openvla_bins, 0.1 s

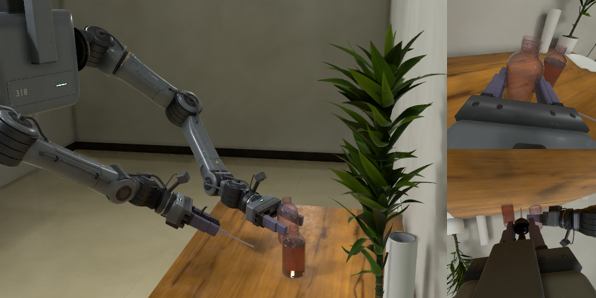R -27 199 1385, 87 47 15, -2 -26 96, 30. L 180 202 1440, 71 34 -61, -70 28 -66, 59. Base. Camera 676, -3 -96 -28

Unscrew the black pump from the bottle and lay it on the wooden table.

131 140 132 129 135 128 76 133 133 129 126 126 129 154 128 128 128
